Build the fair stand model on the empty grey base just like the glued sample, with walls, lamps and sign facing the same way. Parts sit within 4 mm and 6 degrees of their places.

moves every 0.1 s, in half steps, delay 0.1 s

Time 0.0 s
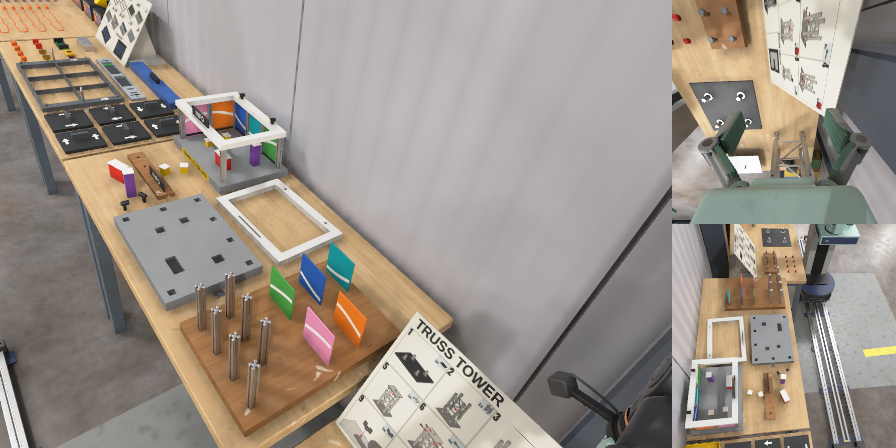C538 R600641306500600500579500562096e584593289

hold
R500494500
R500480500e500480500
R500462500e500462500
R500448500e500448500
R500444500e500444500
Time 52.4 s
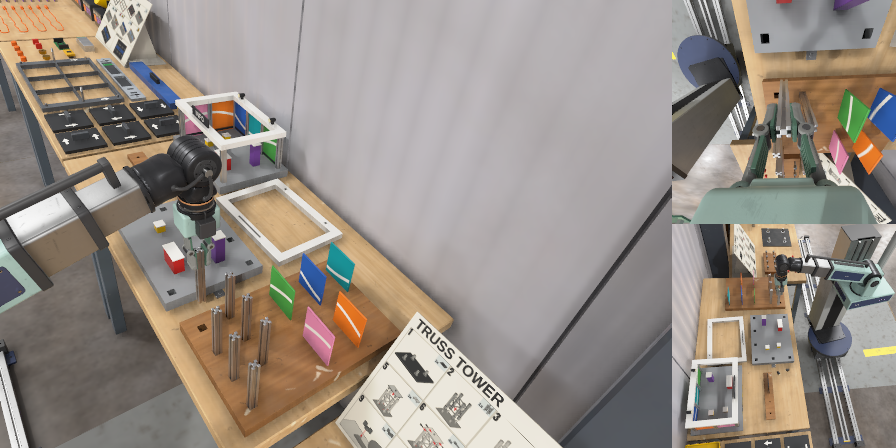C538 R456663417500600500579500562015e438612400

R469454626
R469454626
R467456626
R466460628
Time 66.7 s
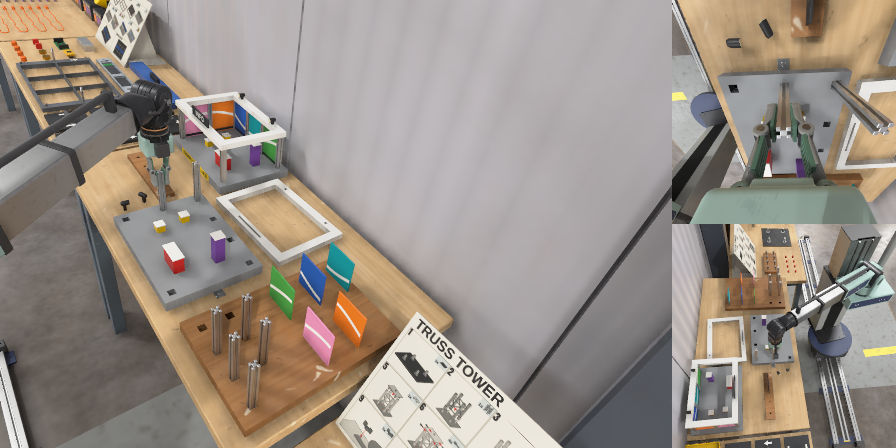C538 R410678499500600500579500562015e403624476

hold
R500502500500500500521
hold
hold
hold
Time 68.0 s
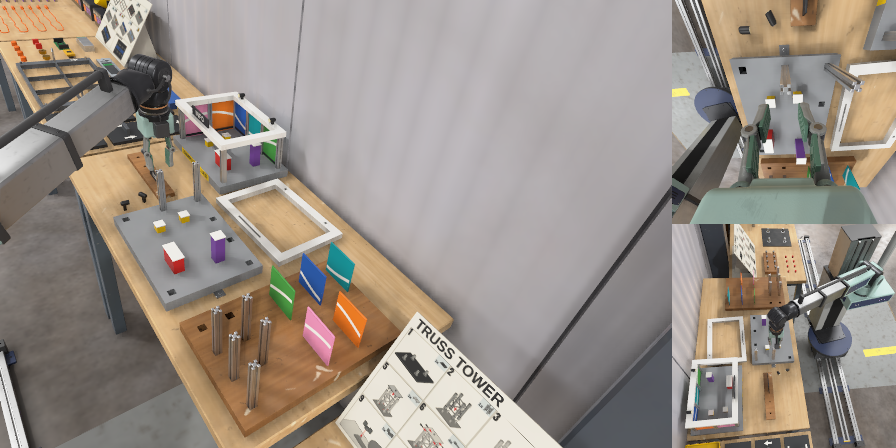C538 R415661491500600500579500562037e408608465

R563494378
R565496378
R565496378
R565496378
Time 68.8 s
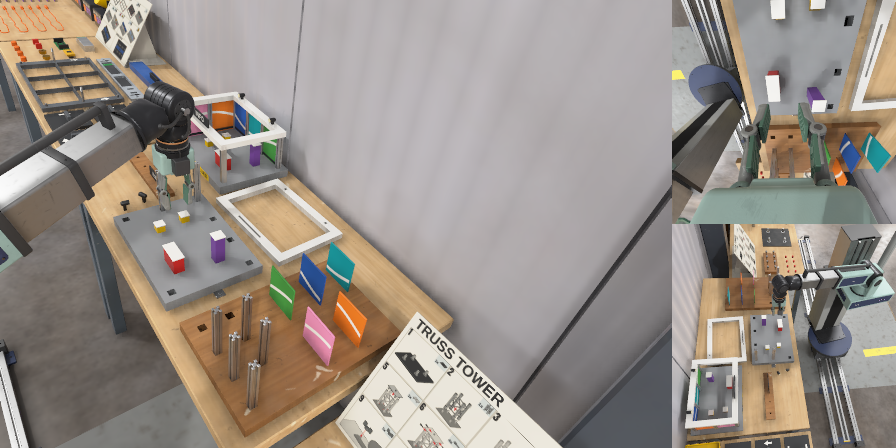C538 R438658449500600500579500562037e426607426

R566496376
R565496378
R565494378
R565494378
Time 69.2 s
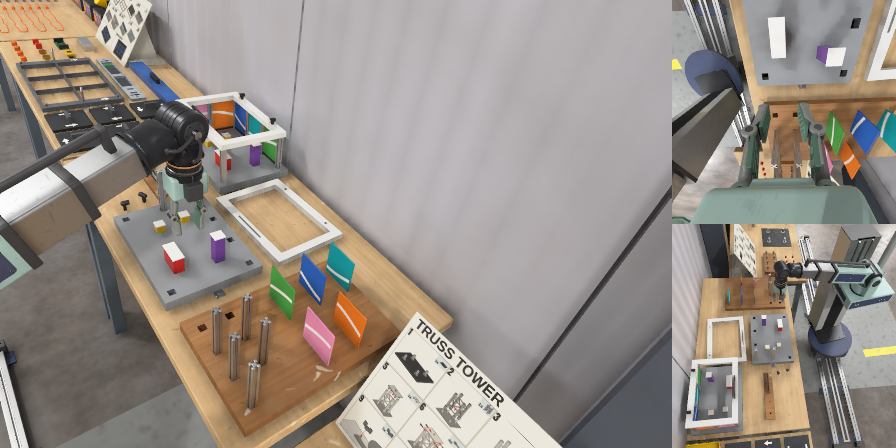C538 R448658430500600500579500562037e433607411

R566494376
R565496378
R563498380
R561502385
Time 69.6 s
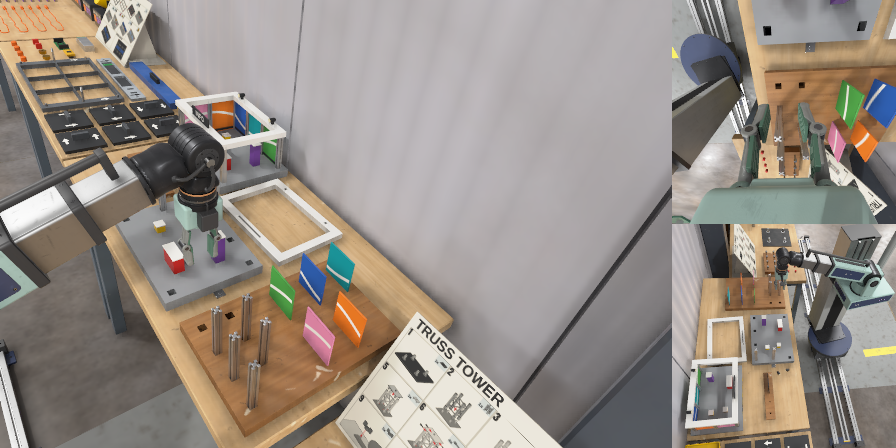C538 R459657409500600501579500562037e442607393

R553516402
R538536431
R522546460
R508540483
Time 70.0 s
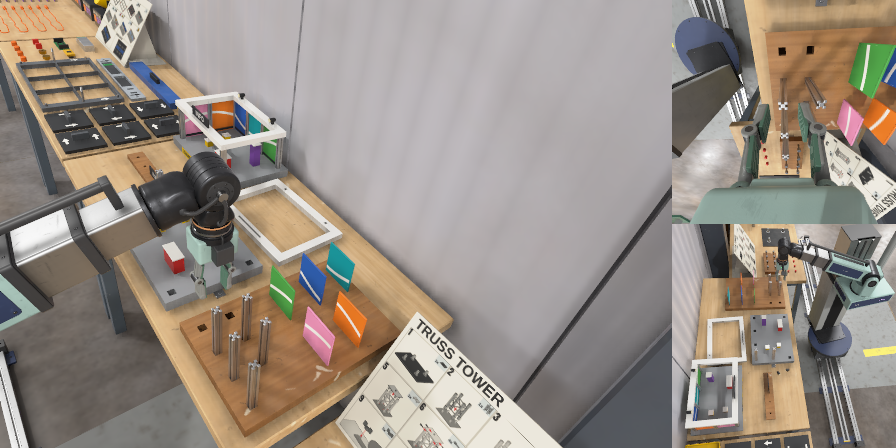C538 R469659391500600501579500562037e449609378

R503524495
R500512500
hold
hold
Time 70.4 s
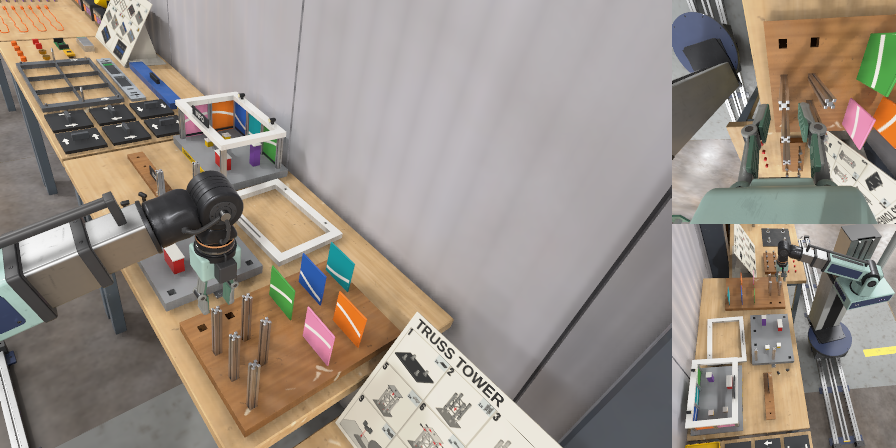C538 R470664389500600500579500562037e450613376

hold
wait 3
R500520500
R500542498500498500500
R500562498
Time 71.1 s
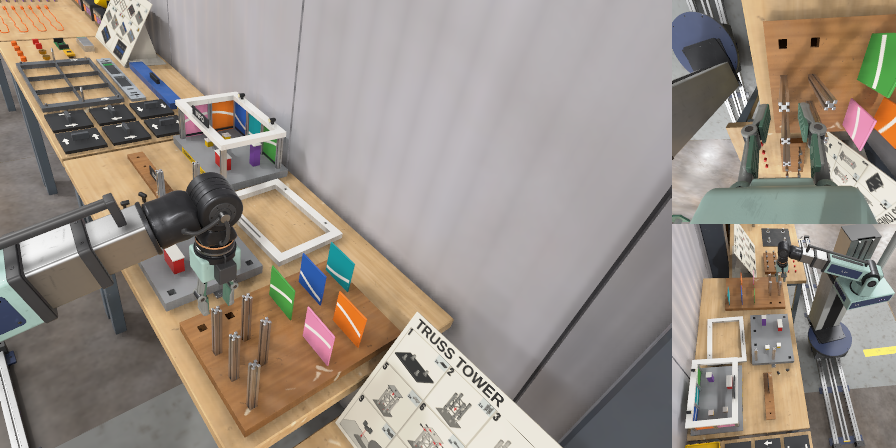C538 R470666389500600500579500562037e449614376

R502568500
R500554500
R500534500
R500514500
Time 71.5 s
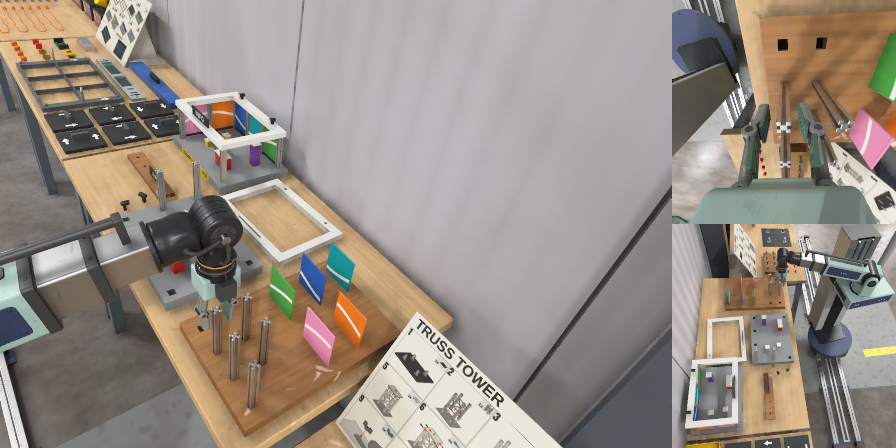C538 R470677389500600500578500562037e449623376

hold
hold
R500500500500500500471
hold
hold
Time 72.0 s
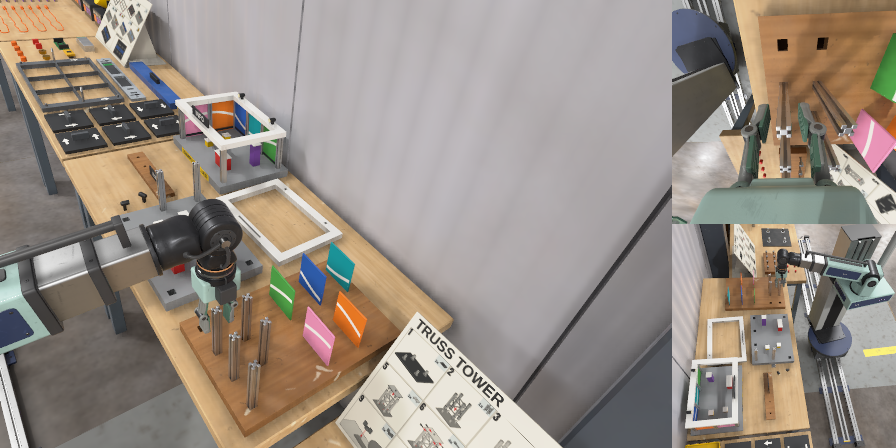C538 R470678389500600500578500562033e449625376

hold
hold
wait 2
R500492500
R500484500
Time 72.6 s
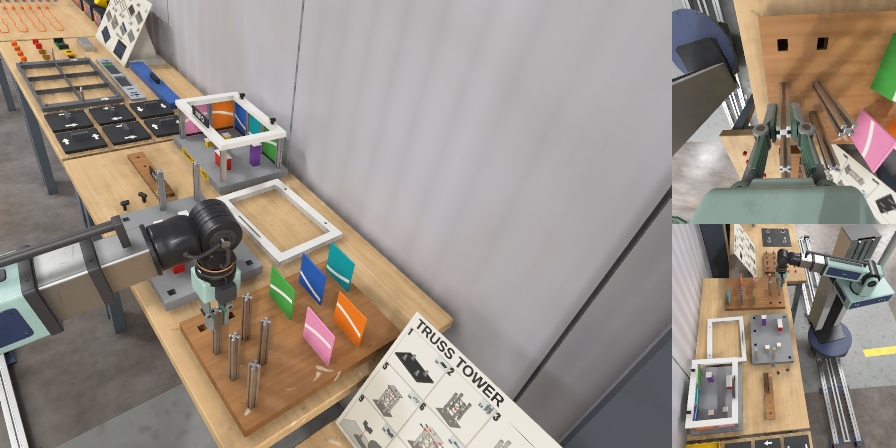C538 R470678389500600500578500562015e449624376

R500470500
R500462500
R500460500
R500464500
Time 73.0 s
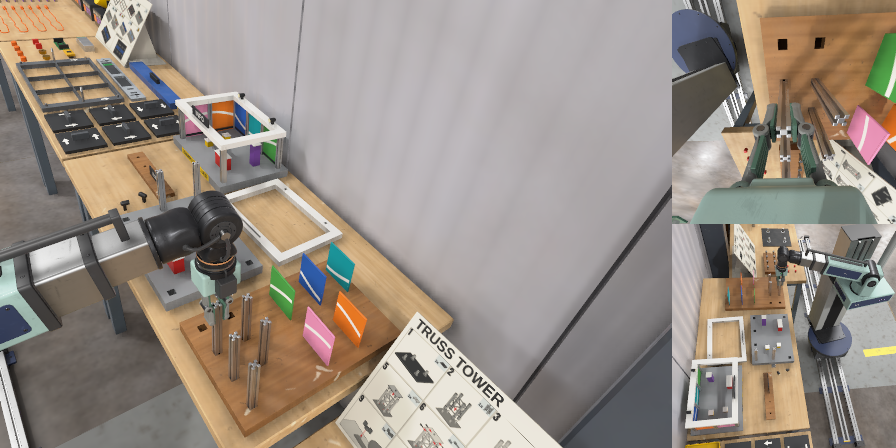C538 R470673389500600500578500562015e449621376

R500478500
hold
hold
hold
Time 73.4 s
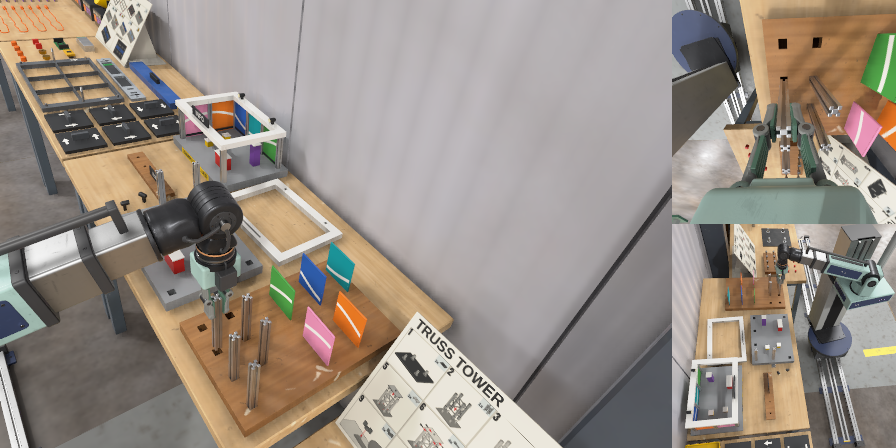C538 R470669389500600500578500562015e449617376

R477492525
R456484553
R433478580
R423474592
R420474598
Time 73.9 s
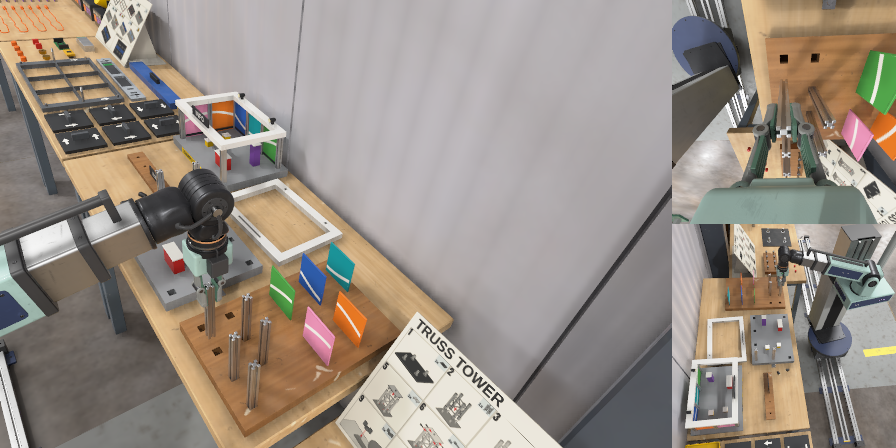C538 R464667396500600500578500562015e444616382

R418472599
R418472599
R418472599
R418474599
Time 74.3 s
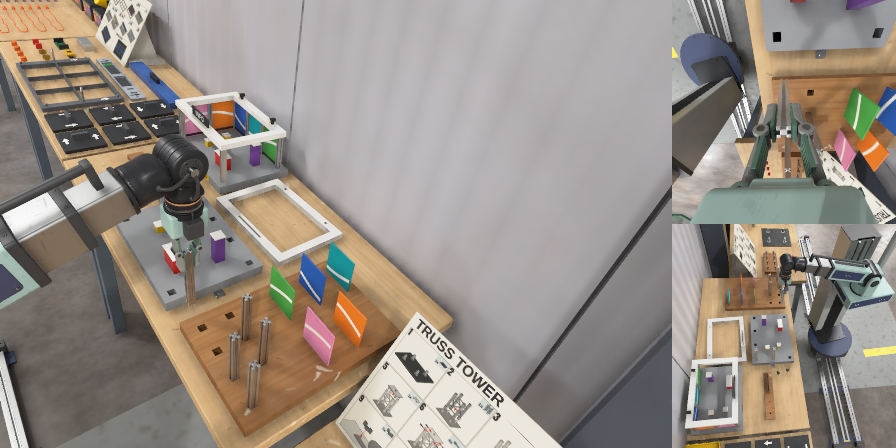C538 R448662415500600499578500562015e430611400

R418474599
R417480601
R417486601
R417494601
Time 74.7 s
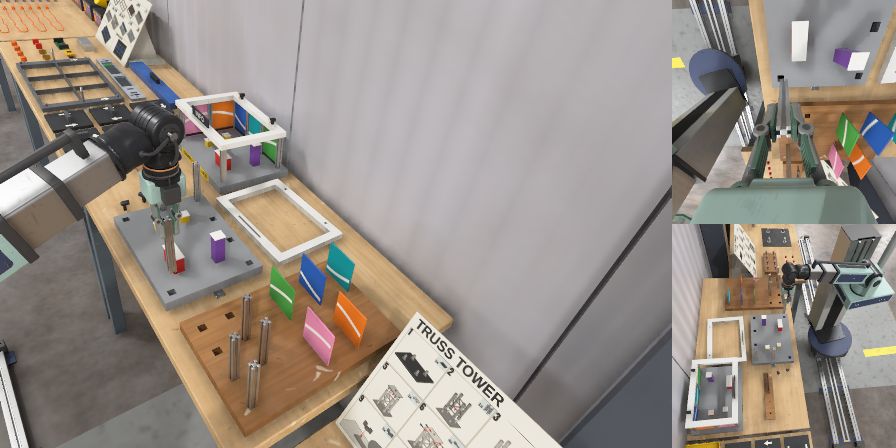C538 R436658430500600500578500562015e421608411

R417498601
R415502601
R415506601
R415510601
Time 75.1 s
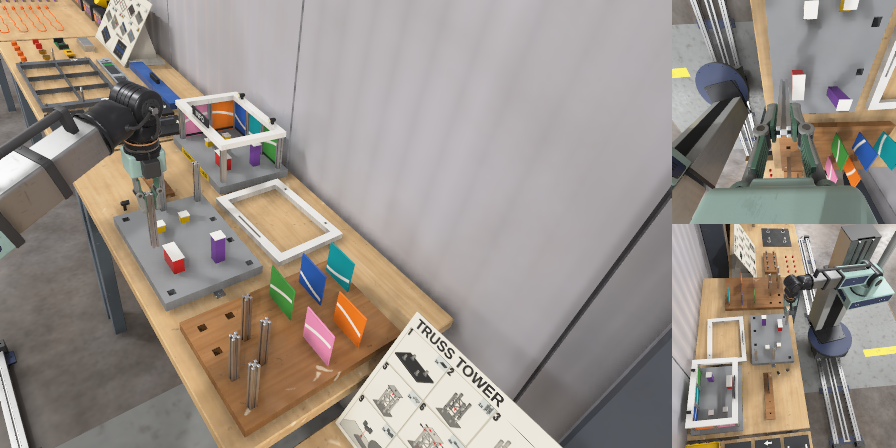C538 R421657448500600499578500562015e410607427

R417514601
R417516601
R418516599
R420518598
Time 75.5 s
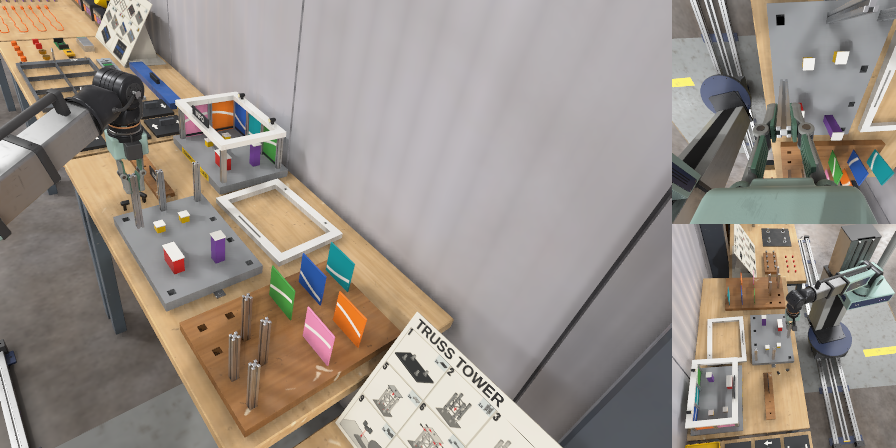C538 R406659465500600500578500562015e398608443

R426524591
R441538570
R460548546
R480542522502502500500
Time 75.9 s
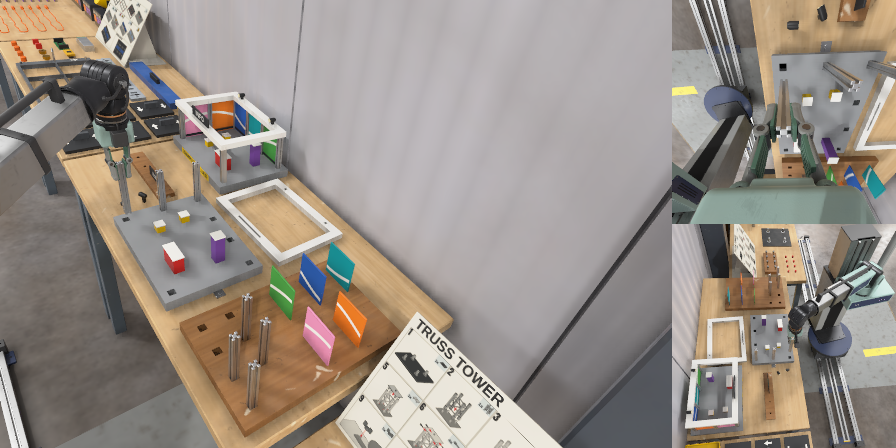C538 R393664481500600499578500562015e387612458

R492530508
hold
hold
hold
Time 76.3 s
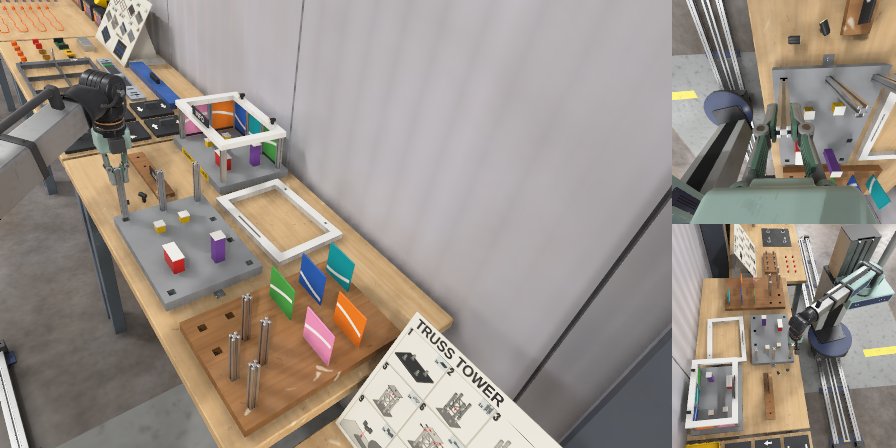C538 R391670484500600500579500562015e385617460

R502500500
hold
hold
R500500500
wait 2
R500506500
R500512498
R500516498
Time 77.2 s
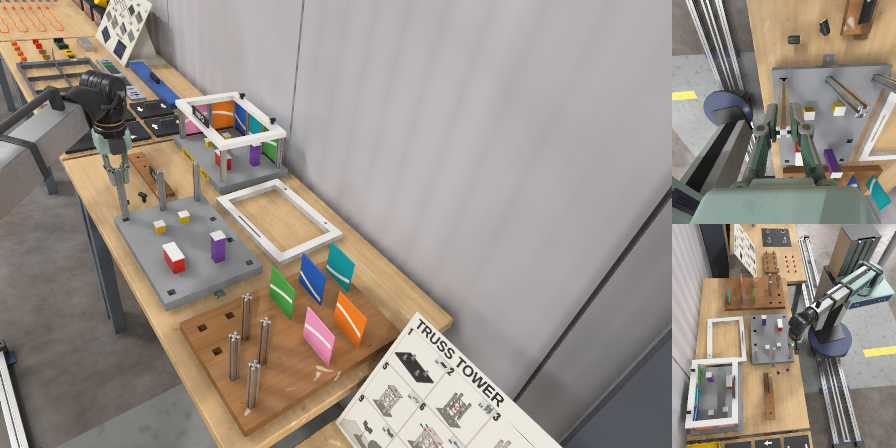C538 R391670484500600500579500562015e385617460

R500518498
R498526500
R498532500
R500532500
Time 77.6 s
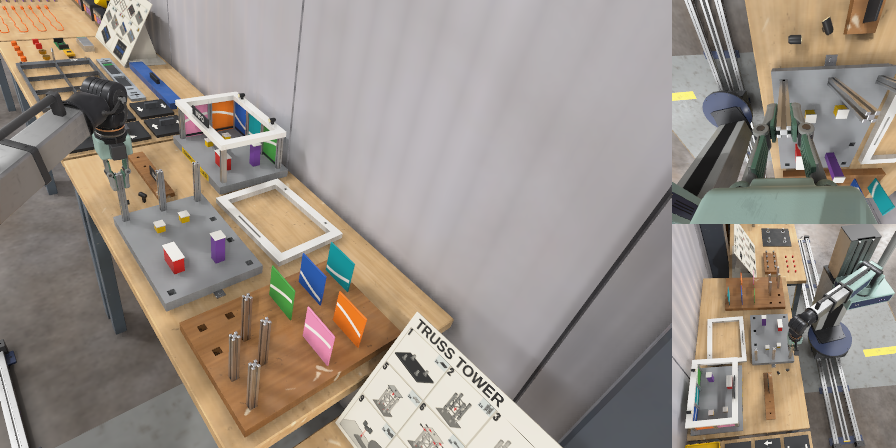C538 R391674484500600500579500562015e385620459

R500526500
R500516500
hold
hold
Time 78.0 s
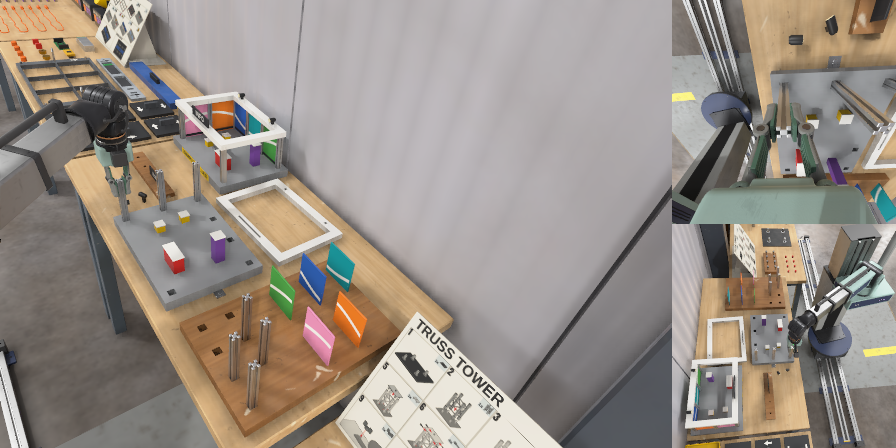C538 R391678484500600500579500562015e385624459

R500502500498500501521
hold
hold
R500500500500500500500
R500494500
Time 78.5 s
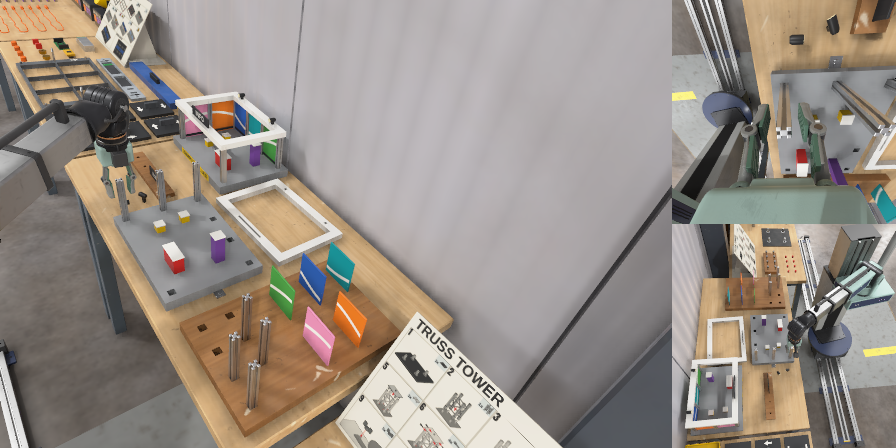C538 R391679484500600499579501562037e385625460

R500464500
R502428499
R511406490
R524408477
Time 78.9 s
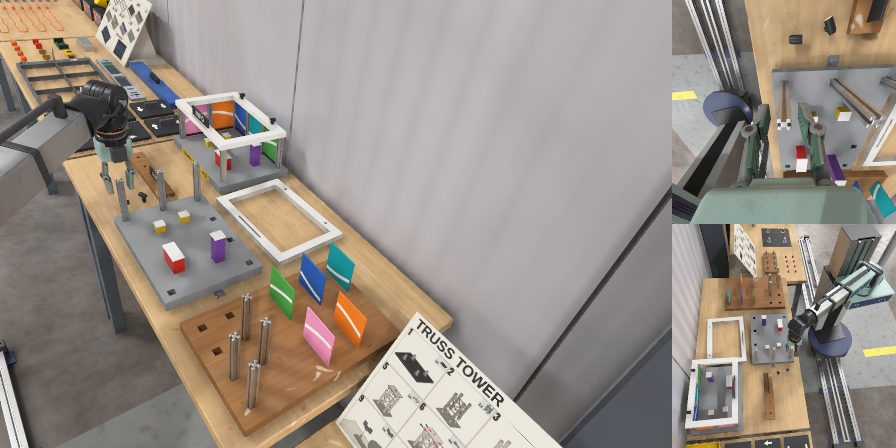C538 R391673484500600500579500562037e385620460

R548434454
R573462432
R591482415
R599492407
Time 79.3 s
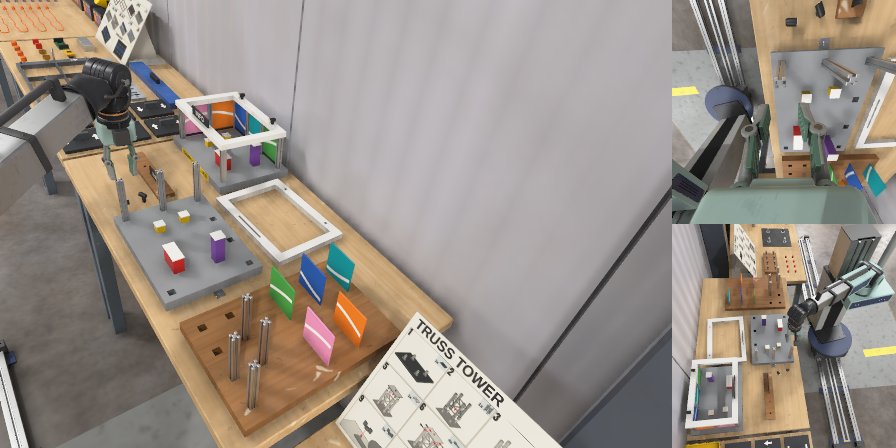C538 R398660477500600500579500562037e391609454

R602494406
R602496406
R602496406
R602496406
